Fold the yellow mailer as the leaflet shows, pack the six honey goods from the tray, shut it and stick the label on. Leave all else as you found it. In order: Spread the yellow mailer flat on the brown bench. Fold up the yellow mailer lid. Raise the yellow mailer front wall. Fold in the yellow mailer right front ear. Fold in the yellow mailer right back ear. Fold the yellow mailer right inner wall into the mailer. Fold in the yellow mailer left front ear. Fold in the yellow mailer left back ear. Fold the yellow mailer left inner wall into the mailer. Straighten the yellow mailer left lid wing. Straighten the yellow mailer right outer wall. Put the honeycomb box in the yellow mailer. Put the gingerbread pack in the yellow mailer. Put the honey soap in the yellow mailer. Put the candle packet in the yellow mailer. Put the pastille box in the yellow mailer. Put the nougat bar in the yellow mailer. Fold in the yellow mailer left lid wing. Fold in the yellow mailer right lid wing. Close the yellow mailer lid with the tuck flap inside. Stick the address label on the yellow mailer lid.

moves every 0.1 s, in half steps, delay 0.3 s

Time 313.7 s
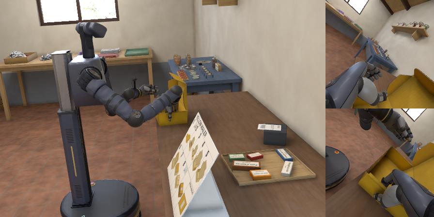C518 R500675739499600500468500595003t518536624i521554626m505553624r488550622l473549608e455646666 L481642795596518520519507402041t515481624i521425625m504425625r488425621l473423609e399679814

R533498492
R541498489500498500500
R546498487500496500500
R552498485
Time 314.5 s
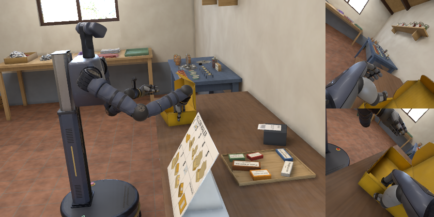C518 R516674734500600500464500593003t517536624i521554626m505553624r488550622l473549608e463639672 L481642795596518520519507402041t515481624i521425625m504425625r488425621l473423609e399679814

R534498490498498499500
R529498492
R519498494
R512498497
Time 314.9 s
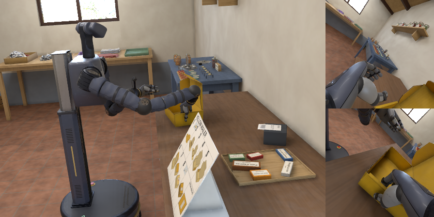C518 R525674732499600500462500592003t517536624i521554626m505553624r488550622l473549608e468632678 L481642795596518520519507402041t515481624i521425625m504425625r488425621l473423609e399679814

hold
hold
Rt500539479r501494497l501499500
hold
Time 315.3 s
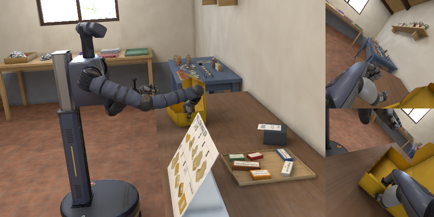C518 R528674731500600500462500592003t517536624i521554626m505553624r488550622l473549608e469630681 L481642795596518520519507402041t515481624i521425625m504425625r488425621l473423609e399679814

R500500500500498500500t499530487i498480491m500493497r501496498
R500502500t499511497i499493498m500498499r500499499l500500499
R500502500t500499500i500501500m500501500r500501500l499501500
Rt500498500i500502500m500502500r500502500l499502500
R500494500t500497499i500503499m500503499r500504500l500504500
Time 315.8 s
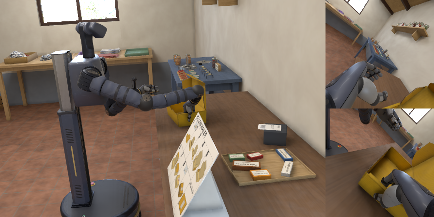C518 R528674731500600500461500592004t517535624i522555626m505553625r488550621l474549608e469629681 L481642795596518520519507402041t515481624i521425625m504425625r488425621l473423609e399679814

R498460499t500497499i500504499m500504499r500505500l499505500
R494424499t499490500i500514499m500512501r500514500l499516501
R480418490t498485500i500519499m500515501r500517500l498521501
R464432478t498489501i500514500m499516501l499517501
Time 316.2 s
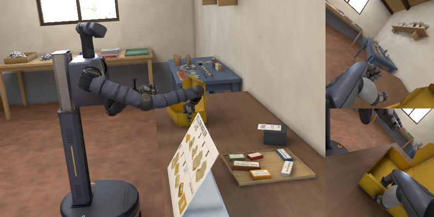C518 R528671731500600500461500592011t517532624i521558626m505556624r488554621l473552608e470629680 L481642795596518520519507402041t515481624i521425625m504425625r488425621l473423609e399679814

R448454457t499494500r500511500l500511500e475522437
R436472440500502500500l501507500e461532425
R431486436e453528417
R430492437499504502500e451508409
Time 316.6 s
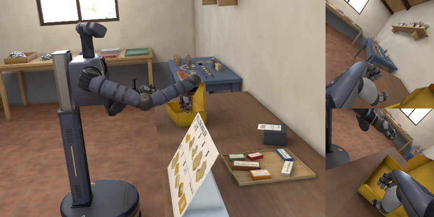C518 R521656726501600499461501592041t515519625i521575625m504574625r488572621l471573610e467628670 L481642796596518520519507402041t515481624i521425625m504425625r488425621l473423609e399679814

R431496440501506503500e447504412
R431496440
R431498440501504503500
R431496440499506502500
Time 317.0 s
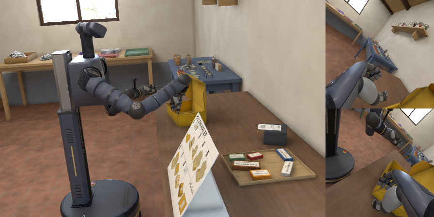C518 R506654712501600499464501593042t516518624i521575626m504575625r488575621l472577609e457632652 L481642795596518520519507402041t515481624i521425625m504425625r488425621l473423609e399679814

R430496442
R429496441501504503500
R429498441502506501500
R429498441
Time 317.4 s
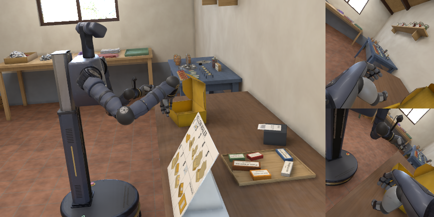C518 R491653700501600499467501594042t515518624i521575626m504575625r488575621l472578609e443632636 L481642795596518520519507402041t515481624i521425625m504425625r488425621l473423609e399679814

R428498443499504502500
R430498444499504502500
R429498441501504503500
R430498439502504501500
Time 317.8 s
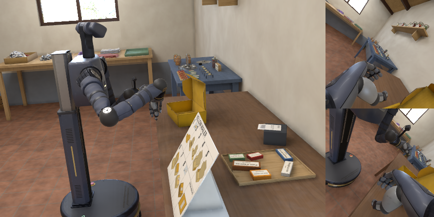C518 R476653687501600500470501595042t515518624i521575626m504575625r488575621l472578609e425625622 L481642795596518520519507402041t515481624i521425625m504425625r488425621l473423609e399679814

R433498445500504500500
R439498452e434316495
R439498451499504502500e441340516
R434498444500506500500e433370528
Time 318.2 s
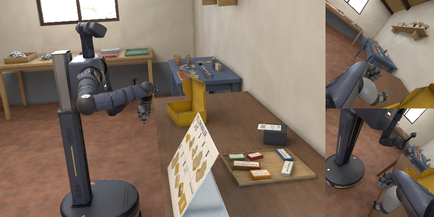C518 R460652674501600500473500596042t515518624i521575626m504575625r488575621l472578609e404597611 L481642795596518520519508402041t515481624i521425625m504425625r488425621l473423609e399679814

R443498452500506500500
R469498476
hold
hold
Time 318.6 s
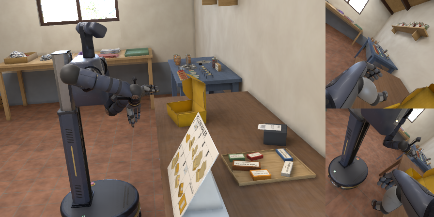C518 R447652664501600500477500597042t515518624i521575626m504575625r488575621l472578609e391569616 L481642795596518520519507402041t515481624i521425625m504425625r488425621l473423609e399679814

hold
hold
L501498503
L506496505501500498500
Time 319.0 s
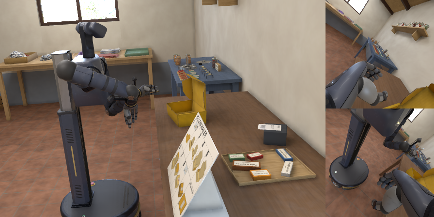C518 R447652663500600500477500597042t515518624i521575626m504575625r488575621l472578609e390568616 L481642795596518520519507402041t515481624i521425625m504425625r488425621l473423609e399679814

L511492510504502495500e495500506
L515488514508504493500e489500508
R500500500 L516486517511506492500e488500512
L519484520513506491500e488500516
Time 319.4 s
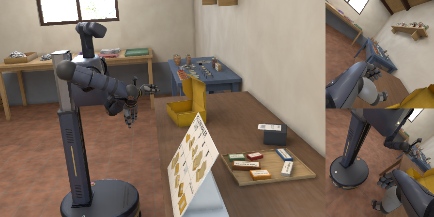C518 R446652663500600500477500597042t515518624i521575626m504575625r488575621l472578609e390568616 L482641796597516520518509402041t515481624i521425625m504425625r488425621l473423609e399679815

R500500500 L523480522514508489500e487500518
L525476526517508488500e486498520
L526474528519510489500e484498523
L526472528521512488500e481496526
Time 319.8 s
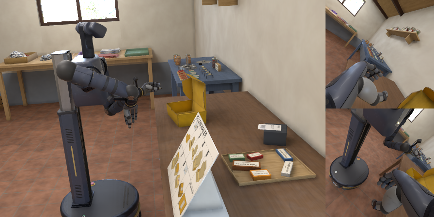C518 R446652663500600500477500597042t515518624i521575626m504575625r488575621l472578609e390568616 L487637800598508516514516402041t515481624i521425625m504425625r488425621l473423609e396679818

L524470527524514487500e480496528
L524470527527516486500e478496532
L523470527530518488500e475494532
L520470523534518490500e475492532
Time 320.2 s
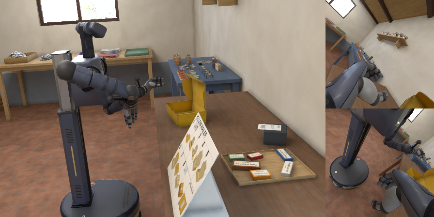C518 R446652663500600500477500597042t515518624i521575626m504575625r488575621l472578609e390568616 L493630806600497508508531405041t515481624i521425625m504425625r488425621l473423609e393678823

L516472521536520491500e474490534
L515474520537522493500e473488538
L512478517538524496500e473486538
L507484512540526500500e473484538
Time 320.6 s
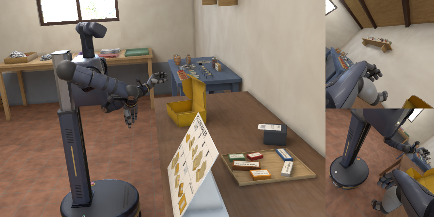C518 R446652663500600500477500597042t515518624i521575626m504575625r488575621l472578609e390568616 L497624811599489492499553415041t515481624i521425625m504425625r488425621l473423609e388677830

L502492510543526503500e472484540
L498498508544528506500e472480540
L494504508545528508500e473478538
L489514508546528511500e473476538
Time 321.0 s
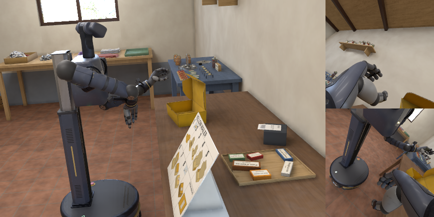C518 R446652663500600500477500597042t515518624i521575626m504575625r488575621l472578609e390568616 L499620813595495471485576436041t515481624i521425625m504425625r488425621l473423609e382673839

L484520510546528516500e475476539
L480528513546526520500e475474537
L472532516544526524500e476472535
L468536520543524525500e478472536
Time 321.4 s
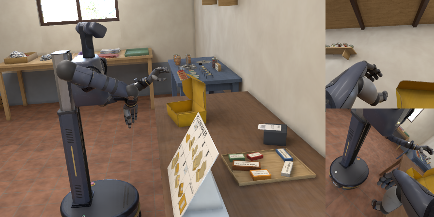C518 R446652663500600500477500597042t515518624i521575626m504575625r488575621l472578609e390568616 L496625814585520451465590475041t515481624i521425625m504425625r488425621l473423609e376668847

L463540526544522528500e480470537
L457540533542522532500e481470535
L453540537540520533500e482468532
L449538540538516532500e483468530
